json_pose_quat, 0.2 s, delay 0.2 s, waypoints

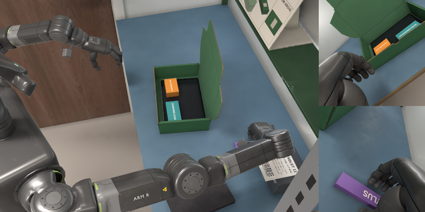R 695 -283 20, 4 6 -100, 56 82 7, 44, tips 15 17 124, 21 76 126, 4 76 125, -13 77 122, -27 79 109. L 442 252 153, 12 -8 -99, -84 52 -14, 63, tips 15 -8 124, 21 -86 126, 4 -86 125, -13 -86 122, -27 -86 110. Base. Camera 86 -610 1036, 35 52 -78, 80 -60 -4
{"right": {"position": [0.695, -0.283, 0.020], "rotation": [0.011, 0.294, 0.955, 0.036], "gripper": 0.044, "thumb": [0.015, 0.017, 0.124], "index": [0.021, 0.076, 0.126], "middle": [0.004, 0.076, 0.125], "ring": [-0.013, 0.077, 0.122], "little": [-0.027, 0.079, 0.109]}, "left": {"position": [0.442, 0.252, 0.153], "rotation": [0.035, -0.486, 0.871, -0.063], "gripper": 0.063, "thumb": [0.015, -0.008, 0.124], "index": [0.021, -0.086, 0.126], "middle": [0.004, -0.086, 0.125], "ring": [-0.013, -0.086, 0.122], "little": [-0.027, -0.086, 0.110]}, "base": [0.000, 0.000, 0.000]}

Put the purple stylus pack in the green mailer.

{"right": {"position": [0.695, -0.283, 0.016], "rotation": [0.013, 0.292, 0.956, 0.033], "gripper": 0.040, "thumb": [0.015, 0.020, 0.124], "index": [0.021, 0.072, 0.125], "middle": [0.004, 0.073, 0.125], "ring": [-0.013, 0.074, 0.122], "little": [-0.027, 0.077, 0.109]}, "left": {"position": [0.441, 0.252, 0.154], "rotation": [0.036, -0.488, 0.870, -0.059], "gripper": 0.064, "thumb": [0.015, -0.007, 0.124], "middle": [0.003, -0.086, 0.125], "ring": [-0.013, -0.087, 0.122], "little": [-0.028, -0.090, 0.108]}}
